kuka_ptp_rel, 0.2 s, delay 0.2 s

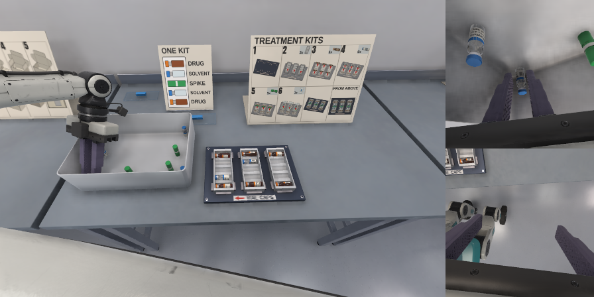R joints 147 72 -105 119 -54 115 -127, 290 -329 322, 0 0 -100, 0 -100 0, 128. L joints 94 59 -118 82 105 -105 12, 325 440 34, -64 10 -76, -16 -99 0, 25. Torso joints 386. Base. Head 10 52. Camera 144 13 488, 60 11 -79, 17 -98 0

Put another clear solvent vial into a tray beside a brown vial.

L: GRIP(8.6)
